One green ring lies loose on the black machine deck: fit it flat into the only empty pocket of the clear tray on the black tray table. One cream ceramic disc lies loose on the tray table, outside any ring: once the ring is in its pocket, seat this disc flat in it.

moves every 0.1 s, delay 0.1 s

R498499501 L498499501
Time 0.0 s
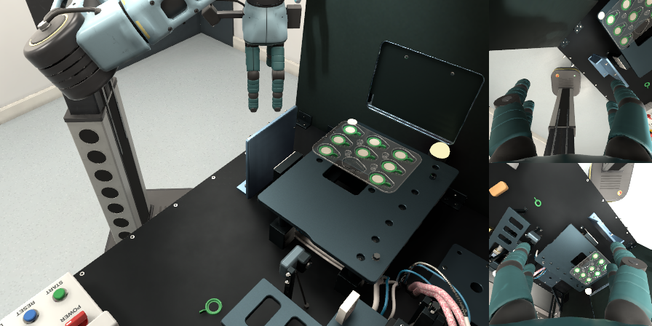C544 R506590390500600500496500600112t519434631i519566631m481566631r481434631e439567370 L522586485500600500504500400112t519566631i519434631m481434631r481566631e490551552

hold
hold
R498500501 L499500502
hold
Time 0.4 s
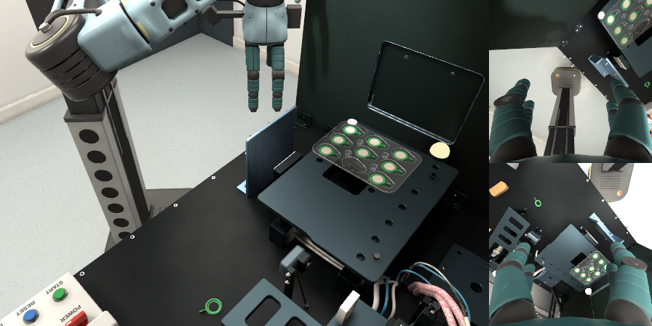C544 R506590390500600500496500600112t519434631i519566631m481566631r481434631e439567370 L521586485500600500504500400112t519566631i519434631m481434631r481566631e490550552

hold
hold
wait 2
R497501500500499500500t500501500i500499500m500499500r500501500
R493505495500494502500t500512500i500488500m500488500r500512500
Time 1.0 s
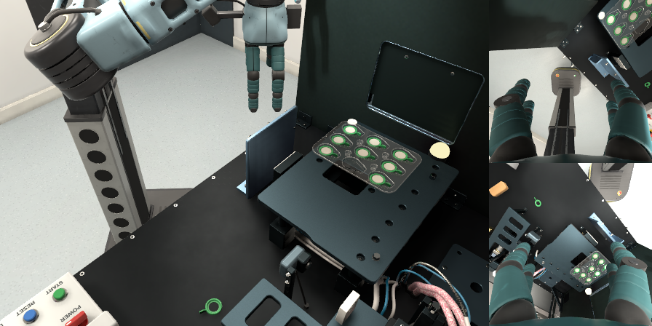C544 R506590390500600500496500600112t519434631i519566631m481566631r481434631e439567370 L522586485500600500504500400112t519566631i519434631m481434631r481566631e490551552

R488511488499487505500e477454501 L498499501
R482518480498479509500t500511500i500489500m500489500r500511500e477454503
R479523475497473511500t500511499i500490499m500490499r500510499
R477528471496470512500t500511497i500489499m500489499r500511499
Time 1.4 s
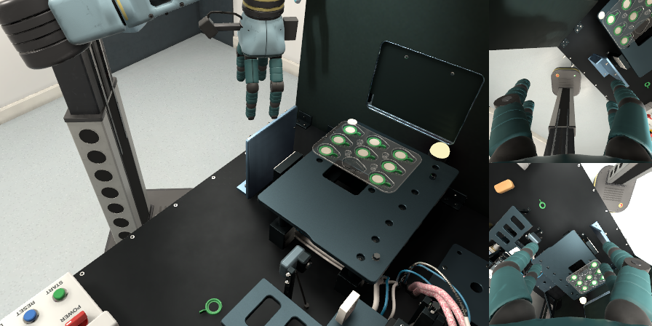C544 R502594386493600498481500598090t519447631i519554632m481554632r481446632e433556370 L521586485500600500504500400112t519566631i519434631m481434631r481566631e490551552

R477531469495469512500t500511492i500489495m500489495r500511495
R478534468494468512500t500515485i500488488m500488488r500512488
R478535469492468512500t500506492i500486485m500486485r500514485
R478537469491468512500t500505493i500495492m500495492r500505492
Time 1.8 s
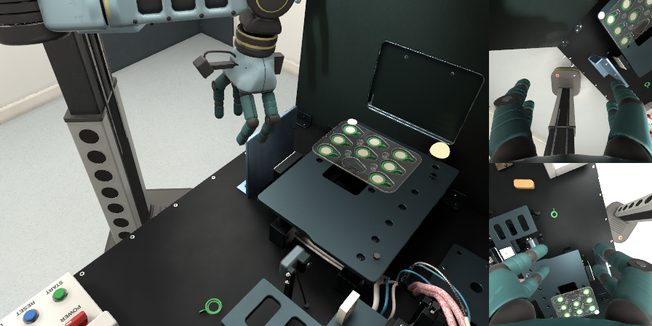C544 R496603377483598491452500588064t519461624i519541627m481541627r481459627e429549371 L522586485500600500504500400112t519566631i519434631m481434631r481566631e490551552

R479539469490467511500t500503496i500495494m500495494r500505494
R480543469489467510500t500502498i500499500m500499500r500501500
R481546469488467508500t500508498i500488497m500488497r500512497
R482550469487468507500t500502499i500497499m500497499r500503499
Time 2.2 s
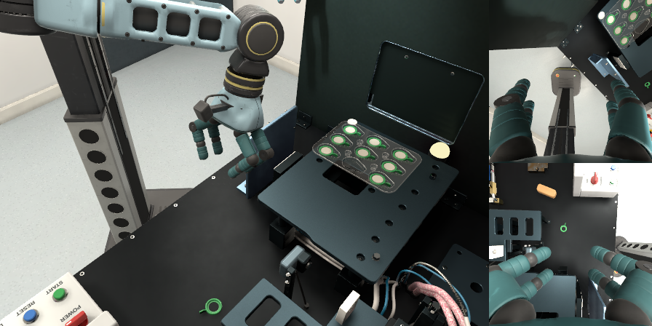C544 R489618364477593472421500562049t519468616i519533618m481533618r481467618e428546372 L521586485500600500504500400112t519566631i519434631m481434631r481566631e490551552

R483553469487469506500t500507497i500491496m500491496r500509496
R484556471488470504500t500500499i500501499m500501499r500499499
R486558472488472503500t500497500i500504499m500504499r500496499
R488560474489475502500
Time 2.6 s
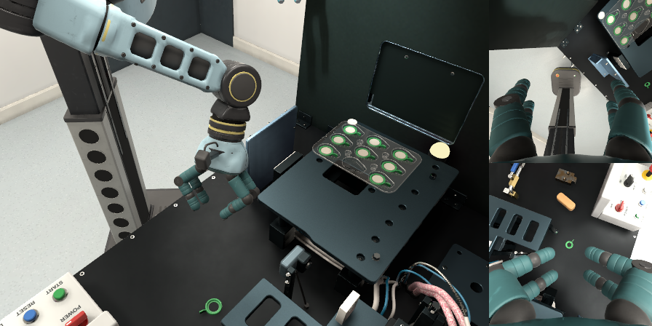C544 R484635353484587453405500532037t519473614i519526615m481526615r481474615e428545373 L521586485500600500504500400112t519566631i519434631m481434631r481566631e490551552

R490561477490477501500
R492563478492481500500
R494563480493483499500
R496561483495487499500
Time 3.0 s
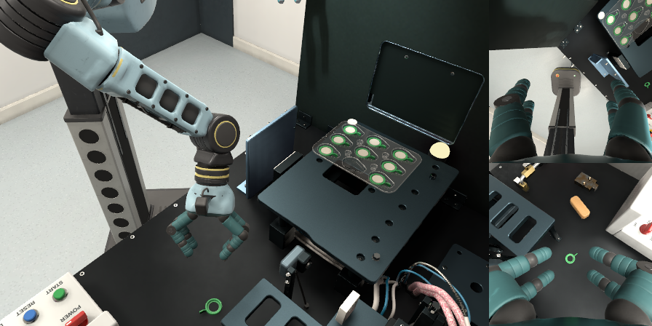C544 R481655344495581441400499508046t519469615i519531615m481531615r481469615e432552371 L522586485500600500504500400112t519566631i519434631m481434631r481566631e490551552

R498557487496490499500
R499549490497494499500
R500542492498496499500
R501533495
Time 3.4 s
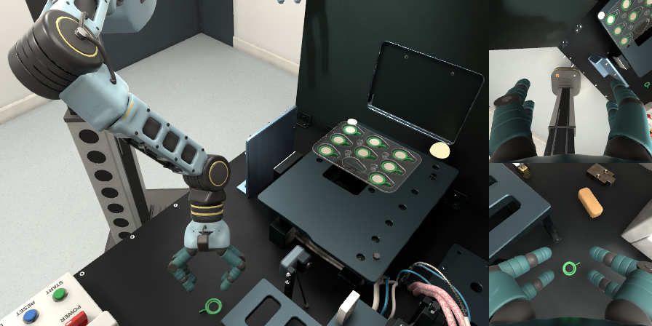C544 R481673339501578438400499497046t519469615i519531615m481531615r481469615e434566370 L522586485500600500504500400112t519566631i519434631m481434631r481566631e490551552

R501525497
R501515499
R500507500
hold
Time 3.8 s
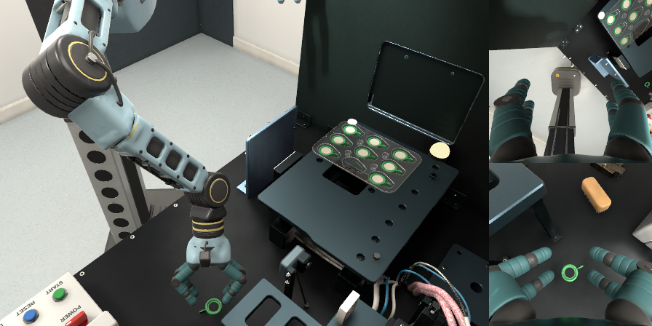C544 R481681337502578437400500496046t519469615i519531615m481531615r481469615e435575370 L522586485500600500504500400112t519566631i519434631m481434631r481566631e490551552

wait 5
R499498502
hold
hold
hold
R499510501500498500500t500504496i500496496m500496496r500504496
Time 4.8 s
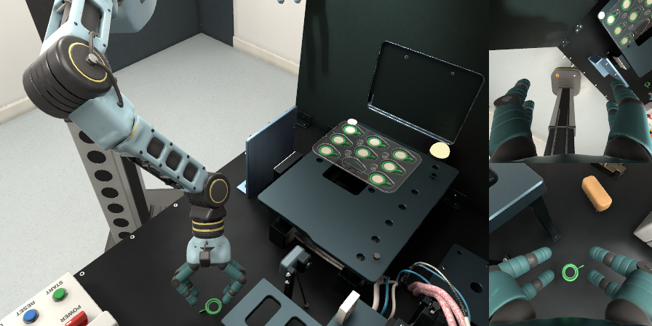C544 R481681338502578437400500496046t519469615i519531615m481531615r481469615e435576370 L522586485500600500504500400112t519566631i519434631m481434631r481566631e490551552

R500521501500497500500t500505499i500493498m500493498r500507498
R500531501500496500500t500503497i500497497m500497497r500503497
R501532501t500505498i500492497m500492497r500508497
R500528501499497499500t500500499i500500499m500500499r500499499
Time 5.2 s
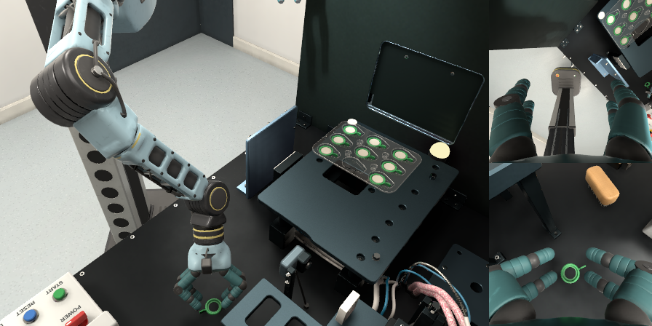C544 R482688337504578438400500493037t519473612i519527613m481527613r481473613e435581371 L521586485500600500504500400112t519566631i519434631m481434631r481566631e490551552

R500521502t500504498i500494497m500494497r500506497
R499512502t500498500i500503500m500503500r500497500
hold
R498501501500500500500
